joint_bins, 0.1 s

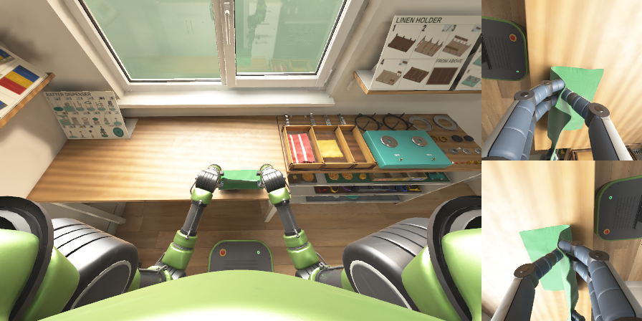R joints -19 -13 118 -13 -61 -155, 455 -109 865, 12 9 -99, -99 5 -11, 0, tips 0 -3 146, 12 4 147, -12 5 147. L joints -19 -13 119 -12 -60 -156, 454 109 866, 12 -10 -99, 99 4 11, 0, tips 0 3 145, 12 -5 147, -12 -5 146. Torso joints 655. Base. Head 0 58. Camera 101 0 1646, 53 0 -85, 0 -100 0

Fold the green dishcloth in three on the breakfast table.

131 137 121 133 119 123 0 128 128 128 128 128 128 128 128 128 131 137 121 133 120 123 0 128 128 128 128 128 128 128 128 128 128 128 128 128 128 128
